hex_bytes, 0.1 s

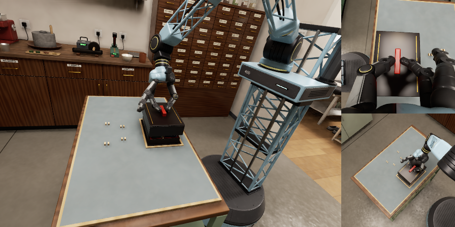R 21 359 684, 15 81 -57, -96 -1 -27, 10, tips 0 -19 175, 30 95 176, 0 14 177, -30 95 176. Camera 497, 8 49 87, 99 -16 0

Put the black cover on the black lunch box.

7C980484E800800800FFF800800800800800800800800800800800800
